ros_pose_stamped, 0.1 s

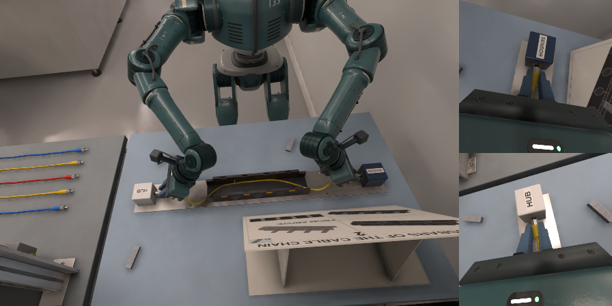R 597 -318 39, 1 -67 -74, -100 -1 -1, 13. L 592 236 39, 1 66 -75, 100 0 0, 13. Base. Camera 925 -85 673, -58 -4 -82, 5 100 -8
right_pose: {position: {x: 0.5965, y: -0.3175, z: 0.0388}, orientation: {x: 0.661, y: -0.659, z: 0.256, w: 0.251}}
right_gripper: {position: 0.0128}
left_pose: {position: {x: 0.5917, y: 0.2355, z: 0.0390}, orientation: {x: -0.663, y: -0.661, z: -0.251, w: 0.248}}
left_gripper: {position: 0.0128}
base: {forward: 0.0000, left: 0.0000, turn_left: 0.000}

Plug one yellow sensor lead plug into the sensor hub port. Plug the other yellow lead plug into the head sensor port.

right_pose: {position: {x: 0.5966, y: -0.3316, z: 0.0387}, orientation: {x: 0.657, y: -0.660, z: 0.260, w: 0.256}}
right_gripper: {position: 0.0000}
left_pose: {position: {x: 0.5922, y: 0.2495, z: 0.0399}, orientation: {x: -0.659, y: -0.661, z: -0.255, w: 0.253}}
left_gripper: {position: 0.0000}
